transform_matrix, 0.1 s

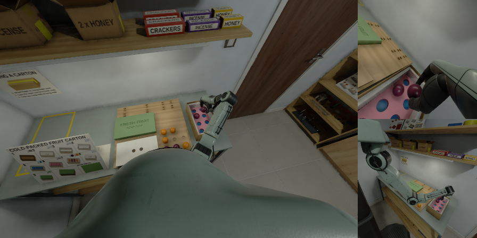R 601 -313 175, 4 2 -100, 95 32 5, 26, tips 20 25 148, 19 86 150, 8 54 76, -13 52 68. Base. Head -12 57. Camera 99 -15 890, 53 -11 -84, -20 -98 0
matrix: -0.319 0.947 0.044 0.601 0.948 0.318 0.020 -0.313 0.005 0.048 -0.999 0.175; gripper: 0.026; thumb: 0.020 0.025 0.148; index: 0.019 0.086 0.150; middle: 0.008 0.054 0.076; ring: -0.013 0.052 0.068
base: 0.000 0.000 0.000
head: -0.203 1.000

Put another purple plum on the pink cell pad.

matrix: -0.286 0.957 0.051 0.615 0.958 0.286 0.008 -0.338 -0.007 0.052 -0.999 0.155; gripper: 0.011; thumb: 0.021 0.034 0.147; index: 0.021 0.077 0.149; middle: 0.008 0.053 0.077
head: -0.205 0.999
